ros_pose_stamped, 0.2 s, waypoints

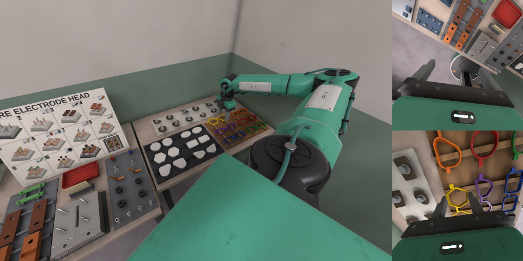R 407 -657 43, 0 0 -100, -94 35 0, 52. L 478 248 291, 0 0 -100, 0 -100 0, 110. Base. Head -49 45. Camera 107 -63 582, 45 -53 -71, -76 -65 0
right_pose: {position: {x: 0.4067, y: -0.6570, z: 0.0429}, orientation: {x: 0.570, y: -0.822, z: 0.000, w: 0.002}}
right_gripper: {position: 0.0520}
left_pose: {position: {x: 0.4781, y: 0.2475, z: 0.2911}, orientation: {x: -1.000, y: 0.000, z: 0.001, w: 0.001}}
left_gripper: {position: 0.1100}
base: {forward: 0.0000, left: 0.0000, turn_left: 0.000}
head: {pan: -0.862, tilt: 0.793}

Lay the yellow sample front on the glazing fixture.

right_pose: {position: {x: 0.4126, y: -0.6122, z: 0.0614}, orientation: {x: 0.570, y: -0.821, z: -0.001, w: 0.003}}
right_gripper: {position: 0.0425}
left_pose: {position: {x: 0.4779, y: 0.2480, z: 0.2911}, orientation: {x: -1.000, y: 0.000, z: 0.001, w: 0.000}}
base: {forward: 0.0001, left: -0.0001, turn_left: 0.000}
